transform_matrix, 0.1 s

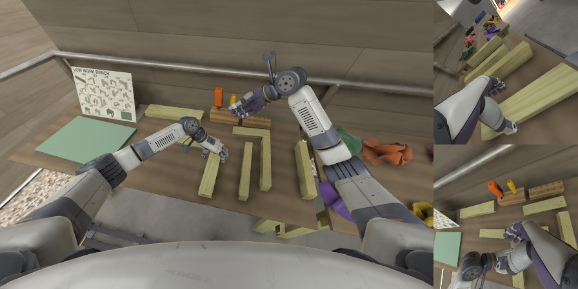R 591 -61 318, -13 88 -46, 73 -23 -65, 59, tips 15 10 125, 21 84 125, 4 84 125, -12 85 122, -27 87 109. L 515 15 73, 0 0 -100, 21 98 0, 80, tips 15 1 124, 21 -94 125, 4 -94 125, -13 -95 121, -27 -93 108. Base. Head 0 52. Camera 125 0 684, 62 0 -79, 0 -100 0
right matrix: 0.674 0.728 -0.131 0.591 0.416 -0.228 0.880 -0.061 0.611 -0.647 -0.456 0.318; gripper: 0.059; thumb: 0.015 0.010 0.125; index: 0.021 0.084 0.125; middle: 0.004 0.084 0.125; ring: -0.012 0.085 0.122; little: -0.027 0.087 0.109
left matrix: -0.978 0.209 0.002 0.515 0.209 0.978 0.001 0.015 -0.002 0.002 -1.000 0.073; gripper: 0.080; thumb: 0.015 0.001 0.124; index: 0.021 -0.094 0.125; middle: 0.004 -0.094 0.125; ring: -0.013 -0.095 0.121; little: -0.027 -0.093 0.108
base: 0.000 0.000 0.000
head: -0.001 0.907

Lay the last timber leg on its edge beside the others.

right matrix: 0.728 0.679 -0.095 0.599 0.328 -0.222 0.918 -0.043 0.602 -0.700 -0.384 0.324; ring: -0.012 0.084 0.122
left matrix: -0.978 0.208 0.003 0.515 0.208 0.978 -0.001 0.015 -0.003 0.000 -1.000 0.073; middle: 0.004 -0.095 0.125; little: -0.027 -0.096 0.107
base: 0.000 0.000 -0.001
head: -0.003 0.907
